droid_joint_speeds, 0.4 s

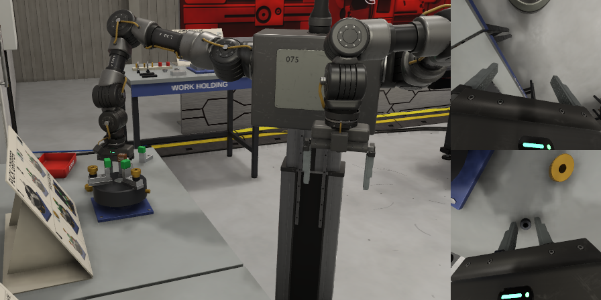R joints 44 111 -100 116 -35 -7 -93, 125 -625 14, 0 0 -100, 5 -100 0, 36. L joints 111 11 -100 90 -84 20 169, 534 87 256, 0 0 -100, 0 100 0, 110. Torso joints 796. Base. Camera 1514 97 651, -92 -23 -33, -25 97 1

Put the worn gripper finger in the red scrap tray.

[-0.03, 0.20, 0.30, 0.17, -0.25, 0.09, 0.07, 0.68, 0.00, 0.01, 0.00, 0.01, 0.00, 0.00, 0.00, 0.00, 0.000, 0.000, 0.000, 0.000]
